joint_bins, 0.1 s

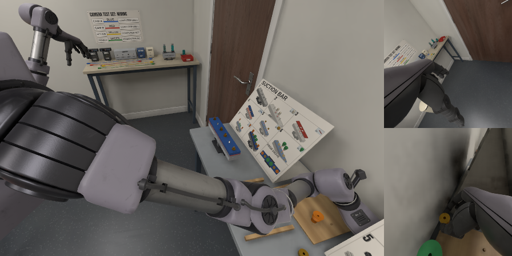R joints 25 43 34 -8 -57 138, 393 -841 30, 44 -39 -81, -75 -66 -9, 11, tips 15 27 124, 22 63 125, 5 45 66, -12 42 58, -27 39 54. L joints 48 28 98 29 -108 4, 592 425 346, 0 0 -100, -100 0 0, 96, tips 15 12 123, 26 -105 124, 5 -106 125, -16 -106 122, -40 -102 103. Torso joints 516. Base. Camera -51 -409 623, 74 27 -62, 35 -94 1

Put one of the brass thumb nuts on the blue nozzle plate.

119 130 148 133 115 130 0 128 128 128 128 128 128 128 128 128 128 128 128 128 128 128 128 128 128 128 128 128 255 128 128 128 128 128 128 128 128 128 128 128 128 128 128 128 128 128 128 128
